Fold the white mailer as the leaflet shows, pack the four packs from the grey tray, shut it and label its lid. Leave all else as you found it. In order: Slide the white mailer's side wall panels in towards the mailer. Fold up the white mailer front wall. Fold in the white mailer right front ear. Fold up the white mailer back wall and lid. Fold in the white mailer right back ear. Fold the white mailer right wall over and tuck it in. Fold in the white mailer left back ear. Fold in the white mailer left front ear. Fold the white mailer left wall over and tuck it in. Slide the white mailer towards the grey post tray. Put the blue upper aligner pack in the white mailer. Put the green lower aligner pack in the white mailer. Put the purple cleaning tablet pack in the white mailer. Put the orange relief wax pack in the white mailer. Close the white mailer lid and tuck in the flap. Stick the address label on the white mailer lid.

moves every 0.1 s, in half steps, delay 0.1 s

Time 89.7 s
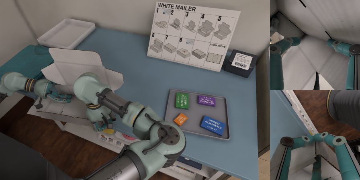C549 R460654343501600499401501489007t500490642i509499642m492513643e512604300 L414652385589546501456585530070t500538645i539478646m459478647e310652346

hold
Ri486493491m509497495 Lm516499497
R498504504499500496500
R497508502497500488500
R495512503494498480500m509498495
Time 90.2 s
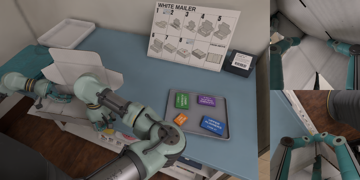C549 R460654343501600499401501489007t500491642i509499642m492513642e512604300 L414652385589546501456585530070t500538645i539478646m460478647e310652346

R495516503494498476500i486492491m509498496 Lm517499497
R495520503492498474500i485493491
R495520503492498474500m509499497 L501534502
R495518503493500478500i484493490m510500496
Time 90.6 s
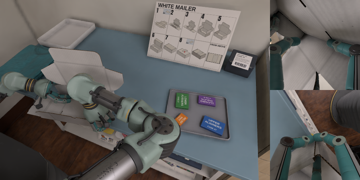C549 R460655344512599497401511489006t500490642i510498642m493512641e509600306 L414652385589546501456585530070t500538645i539478646m460477647e310652346

R494514502496500486500i485494491
R496510501i485496491 Lm518499496
hold
Ri484501492m506489495
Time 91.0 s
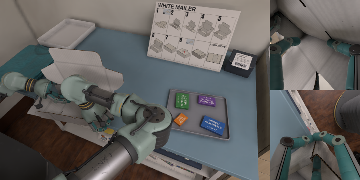C549 R460656344521598495403520489007t500490642i510496642m493512641e506598310 L414652385589546501456585530070t500538645i539478646m460477647e310652346

hold
Lm518499496
Lm519499496
hold
R501506502498492504500t500513492i478495486m514488490
R502504503499478513500t500514491i477494484m515487488
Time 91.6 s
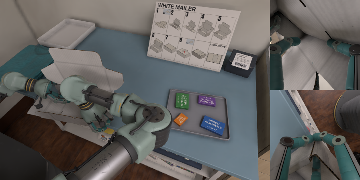C549 R459657344521598494403520489006t500489642i510497642m492510641e506598310 L414652385589546501456585530070t500538645i539478646m460477647e310652346

R502500503499466520500i476494484m516487488
R505496504500458526500e524548456
R503494505500456526500m517487488 Lm520500496
R504492507500456526500t500513492i477494484m518488487
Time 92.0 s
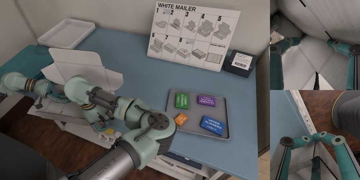C549 R460657344512599497404511473006t500490642i509497641m491509642e510604304 L414652385589546501456585530069t500538645i539478646m460477647e310652346

R502490506502464521500m520489486
R502492506502476513500t500514492i476492484m522489485
R499496506t500515492i475494484
R498502504
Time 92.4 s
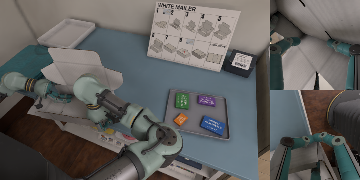C549 R460656344502600499409502458004t500491641i508497641m491509642e511607301 L414652386589546501456585530069t500538645i539478646m461477646e310652346

R497506502i475493483m522488484
R497510502t500515491m523487483
R497510502
R497508502498498501500 Lm520500496
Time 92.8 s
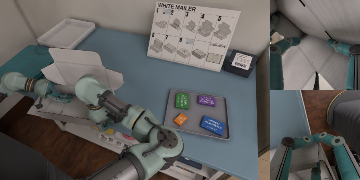C549 R460656344502600499410501456004t500492642i508498642m491510643e511608300 L414652386589546501456585530069t500538645i539478646m461477646e310651346

hold
hold
hold
R497504502 L503528505489504498500
